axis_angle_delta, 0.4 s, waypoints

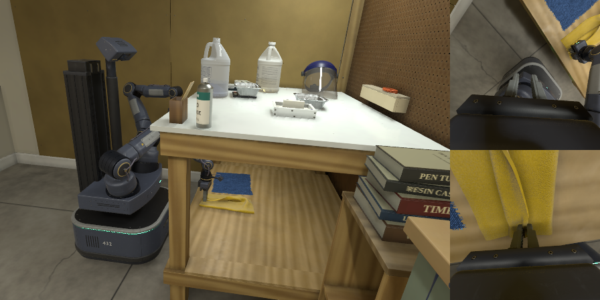R 432 116 265, 0 -8 -100, -5 -100 8, 9. L 200 301 626, 0 0 -100, 70 -71 0, 26. Camera 660 -1302 1124, -8 93 -35, 99 11 6

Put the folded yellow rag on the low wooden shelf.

right position: 0.0 0.0 0.2; rotation: -0.22 -0.76 -0.61 0.2; gripper: 0.8
left position: 0.0 -0.1 0.1; rotation: -0.76 0.59 0.28 0.1
